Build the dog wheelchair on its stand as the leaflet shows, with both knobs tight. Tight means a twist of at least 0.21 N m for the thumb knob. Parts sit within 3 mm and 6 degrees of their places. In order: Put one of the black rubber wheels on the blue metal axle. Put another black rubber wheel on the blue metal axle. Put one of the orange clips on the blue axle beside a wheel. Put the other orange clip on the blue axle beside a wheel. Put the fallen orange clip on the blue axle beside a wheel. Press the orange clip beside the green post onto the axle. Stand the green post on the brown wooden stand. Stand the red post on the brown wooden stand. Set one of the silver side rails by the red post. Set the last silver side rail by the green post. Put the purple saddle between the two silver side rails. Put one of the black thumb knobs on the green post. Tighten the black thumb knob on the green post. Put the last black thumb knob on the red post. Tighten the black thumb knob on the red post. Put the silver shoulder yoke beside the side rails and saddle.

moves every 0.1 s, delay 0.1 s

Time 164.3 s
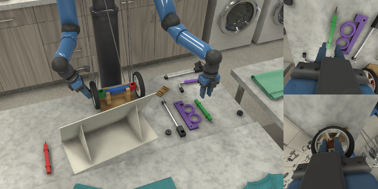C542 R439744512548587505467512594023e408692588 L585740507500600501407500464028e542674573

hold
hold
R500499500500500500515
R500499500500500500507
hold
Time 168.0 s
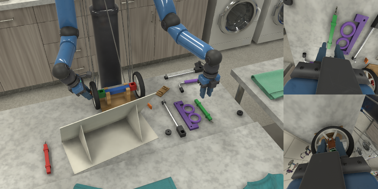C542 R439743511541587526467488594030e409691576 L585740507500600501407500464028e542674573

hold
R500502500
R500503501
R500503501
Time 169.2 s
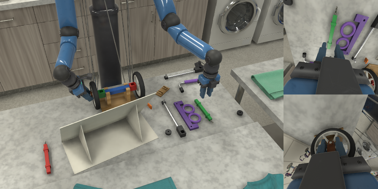C542 R439747511541587526467488594030e409691576 L585740507500600501407500464028e542674573

R500501500
hold
hold
hold
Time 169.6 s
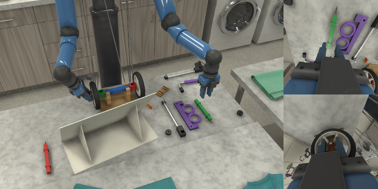C542 R439747511541587526467488594030e409691576 L585740507500600501407500464028e542674573

hold
R500500501499500500500
R500500501497500499500
R500500500497500499500
R500499500496500499500
R500499500496500498500
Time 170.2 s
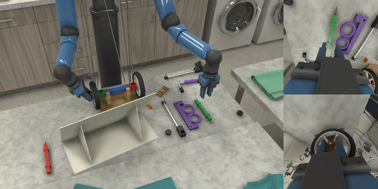C542 R439747511542588523467491594030e409691578 L585740507500600501407500464028e542674573

R500500500496500498500
R500500499495500498500
R500500499495500498500
R500500500495500499500
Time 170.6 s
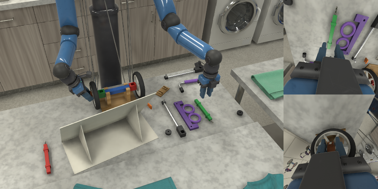C542 R439747511544588517467499594030e408692581 L585740507500600501407500464028e542674573

R500500501496500499500
R500499501497500499500
R500500500497500499500
R500500500498500499500
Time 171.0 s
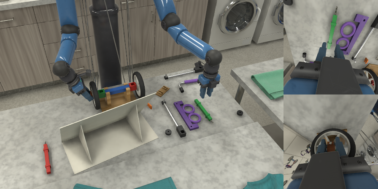C542 R439747511546588511467505594030e408692584 L585740507500600501407500464028e542674573

R500500500499500499500
hold
hold
hold
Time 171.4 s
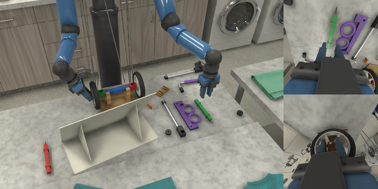C542 R439747511547588509467508594030e408692586 L585740507500600501407500464028e542674573

hold
R500499500500500500497
R500499500500500500508
hold
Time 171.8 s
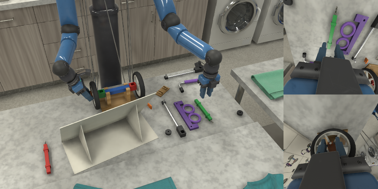C542 R439747511547588510467507594030e408692586 L585740507500600501407500464028e542674573

hold
hold
R500500501500500500497
hold
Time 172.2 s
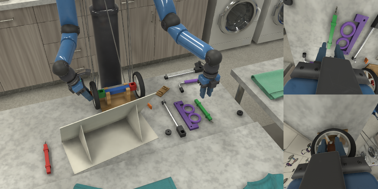C542 R439747511547588509467508594028e408692585 L585740507500600501407500464028e542674573

hold
hold
hold
hold
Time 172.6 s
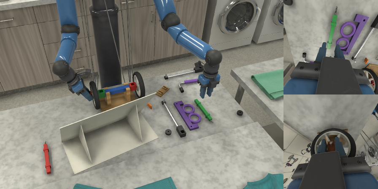C542 R439747511547588509467508594028e408692586 L585740507500600501407500464028e542674573

hold
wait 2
R500500500
hold
hold
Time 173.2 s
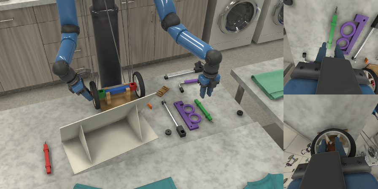C542 R439747511547588509467508594028e408692586 L585740507500600501407500464028e542674573

R499500500
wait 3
R499500500
R499500499
hold
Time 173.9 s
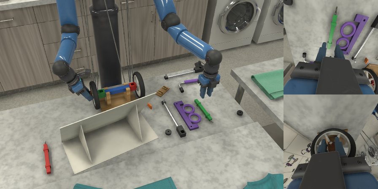C542 R439747511547588510467508594028e408692586 L585740507500600501407500464028e542674574

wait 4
R499500500
hold
hold
hold
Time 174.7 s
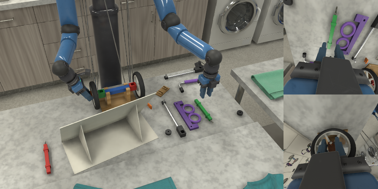C542 R439747511547588510467508594028e408692585 L585740507500600501407500464028e542674573

R499500500501500501500
R499500500502500501500
R499500500503500501500
R499500500503500502500
R499501500504500502500
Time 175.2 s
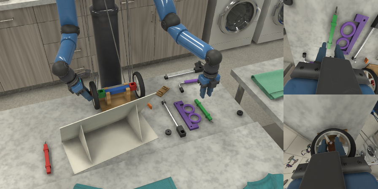C542 R439747511546588512467504594027e408692584 L585740507500600501407500464028e542674573

R499501501504500502500
R500501501504500502500
R500501501504500502500
R499501500504500501500
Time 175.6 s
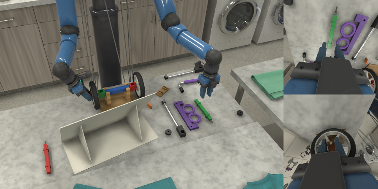C542 R438747511544588517467498594027e408692581 L585740507500600501407500464028e542674573

R499501500504500501500
R499500501503500502500
R500500501502500501500
R500501500502500501500
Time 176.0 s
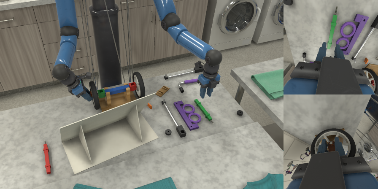C542 R438747511542588522467492594027e409691578 L585740507500600501407500464028e542674573

hold
R500500500501500500500
hold
hold
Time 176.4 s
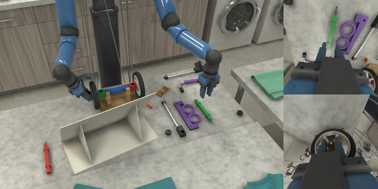C542 R438747511542588524467490594026e409691577 L585740507500600501407500464028e542674573

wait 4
R500501500
hold
hold
hold
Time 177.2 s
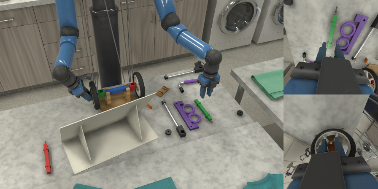C542 R438747511542587525467490594026e409691576 L585740507500600501407500464028e542674573

hold
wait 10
R499500500
hold
hold
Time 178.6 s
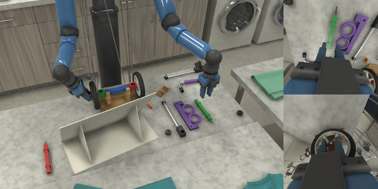C542 R438747511542587525467489594026e409691576 L585740507500600501407500464028e542674573

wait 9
R500500500
hold
hold
R500499500500500500505
hold
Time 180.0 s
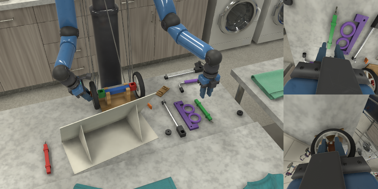C542 R438747511542587525467489594026e409691577 L585740507500600501407500464028e542674573

hold
hold
hold
hold
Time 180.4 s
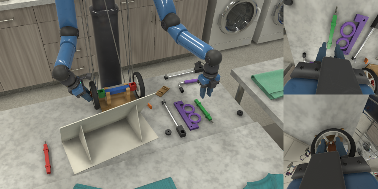C542 R438747511542587525467489594031e409691576 L585740507500600501407500464028e542674573

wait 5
R500499500
R500498500
R500497500
R500497500
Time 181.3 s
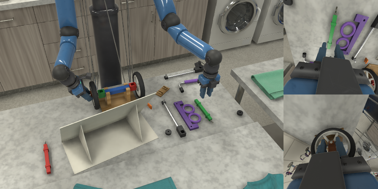C542 R438746511542587525467489594031e409691576 L585740507500600501407500464028e542674573

R500497500499500500500
R500496501498500500500
R500495501497500499500
R500495501496500498500
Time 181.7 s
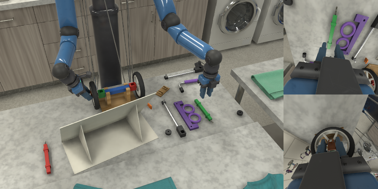C542 R438745511542588523467491594031e409691577 L585740507500600501407500464028e542674573

R500496502495500498500
R500497502496500499500
R500498500496500499500
R500500500496500498500
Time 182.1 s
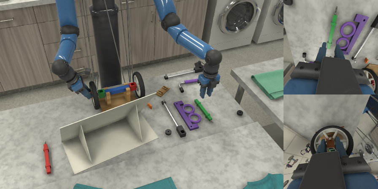C542 R438743512544588517467498594031e408692581 L585740507500600501407500464028e542674573

R500500501497500498500
R500500501497500499500
R500500500497500500500
R500500501498500500500
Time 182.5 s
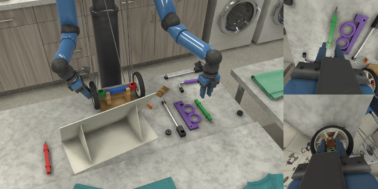C542 R438743512546588512467504594031e408692584 L585740507500600501407500464028e542674573

hold
hold
hold
hold
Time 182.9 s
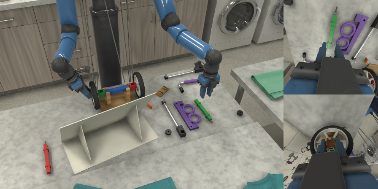C542 R438743512546588511467505594031e408692585 L585740507500600501407500464028e542674573

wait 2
R500500499
hold
R500500499
R500500499
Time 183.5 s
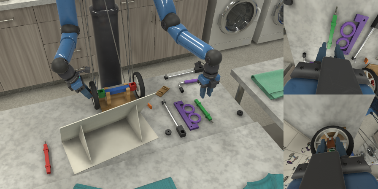C542 R438743512546588511467505594031e408692585 L585740507500600501407500464028e542674573

R500499499
R500499499
hold
hold
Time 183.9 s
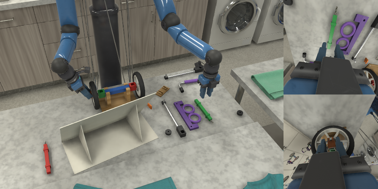C542 R438743511546588511467505594031e408692584 L585740507500600501407500464028e542674573

L495500500501499500500
L489501501502499501504
L481502502503498502500
L473502502505497503503
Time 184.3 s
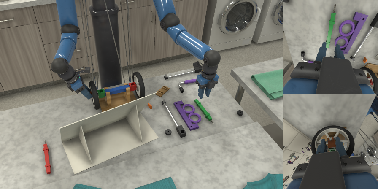C542 R438743511546588511467505594031e408692584 L582741507499600503407500462028e541674573

L466503502506496504500
L461504503507495504503
L458505503508494504500
L457506503508494504500
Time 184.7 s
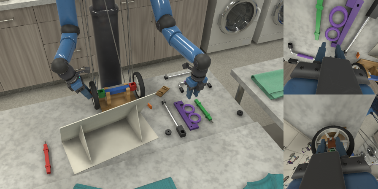C542 R438743511546588511467505594031e408692584 L566742508493599512410499456031e536676573

L457505504507495505500
L457504505507496505500
L457504506507496504500
L458505506506496504505
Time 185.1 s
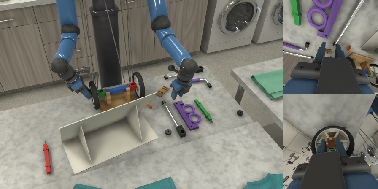C542 R438743511546588511467505594031e408692584 L547745510486596522414499449032e529677572

L459506507506495504500
L461507508506496503497
L464509507505497503500
L468510506504497503500
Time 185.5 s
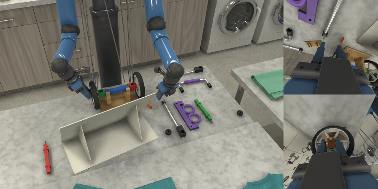C542 R438743511546588511467505594031e408692584 L529748514480593530417500444037e523678572

L474512505503498502500
L480514504502499502500
L486514502500499501500
L491514501
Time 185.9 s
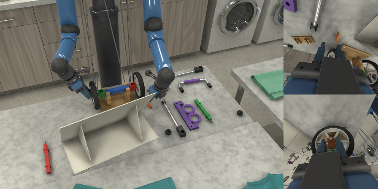C542 R438743511546588511467505594031e408692584 L518754516476591533419500442034e520679572

L494514501
L496512500
L498509499
L500507499
